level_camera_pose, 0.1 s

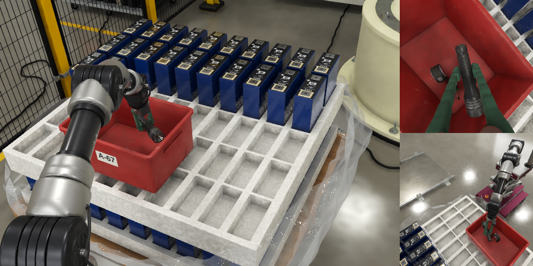R -259 971 1273, -2 91 42, 84 -21 51, 27. Camera 1558, -4 63 78, 100 6 0
R435743568498591542584479551027

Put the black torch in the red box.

R436756568497591542584479551000
